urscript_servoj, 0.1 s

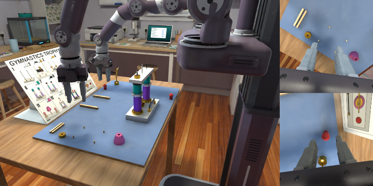R joints 0 91 -9 52 0 46 91, 602 -186 76, 0 0 -100, 100 -1 0, 42. L joints 7 45 25 84 0 26 110, 479 236 157, -1 0 -100, -89 -45 1, 40. Torso joints 806. Base. Camera 41 790 471, 30 -86 -40, -94 -33 0
servoj([-0.0044, 1.5947, -0.1652, 0.9080, 0.0005, 0.8037, 1.5842]) # right
rq_move(140) # right
servoj([0.1140, 0.7883, 0.4388, 1.4730, 0.0085, 0.4467, 1.9135]) # left
rq_move(145) # left
set_torso([0.806])
set_base([0.000, 0.000, 0.0000])

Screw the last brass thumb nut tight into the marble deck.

servoj([-0.0044, 1.5960, -0.1658, 0.9060, 0.0004, 0.8062, 1.5844]) # right
servoj([0.1605, 0.9551, 0.3956, 1.3073, -0.0004, 0.4781, 1.8753]) # left
set_base([0.000, 0.000, -0.0001])
